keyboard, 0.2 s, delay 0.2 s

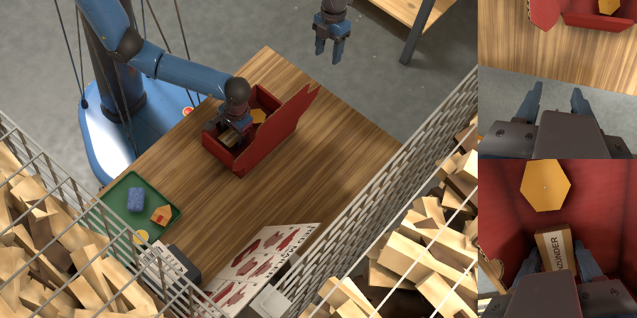R 52 1703 1020, 0 100 0, 72 0 -70, 56. L 310 1534 1188, 3 96 -27, -71 21 68, 50. Base. Camera 2503, 3 87 48, 100 -4 0

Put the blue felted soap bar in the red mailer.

R> a2 r38 s2
